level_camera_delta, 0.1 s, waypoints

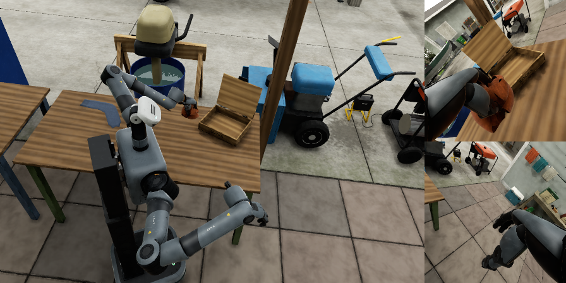R 233 1122 648, -8 100 -2, 97 9 23, 73, tips 16 2 124, 28 91 125, 6 91 125, -17 91 121. L -37 1291 1469, 2 100 2, -69 2 -73, 12, tips 17 -32 124, 25 -60 125, 6 -61 125, -13 -55 121. Base. Camera 1524, 5 72 69, 100 -7 0

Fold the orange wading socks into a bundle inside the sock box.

R499500500500501500501t500500500i500500500m500500500r500499500 L499500500500502500499t500499500i500500500m500500500r500501500 B500500500
